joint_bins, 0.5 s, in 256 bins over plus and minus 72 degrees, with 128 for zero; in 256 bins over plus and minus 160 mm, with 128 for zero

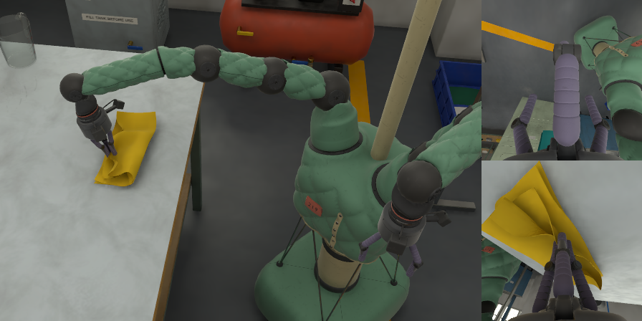R joints 27 61 -8 39 -13 93 -69, 598 -493 851, -18 18 -97, 68 -69 -26, 7. L joints 3 -2 -9 119 -21 72 4, 369 302 1045, 0 0 -100, 0 -100 0, 102. Torso joints 95. Camera 1048 569 2027, -46 -50 -73, -77 64 4

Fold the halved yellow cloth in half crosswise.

128 129 128 127 128 128 128 14 128 128 128 128 128 128 128 255 128
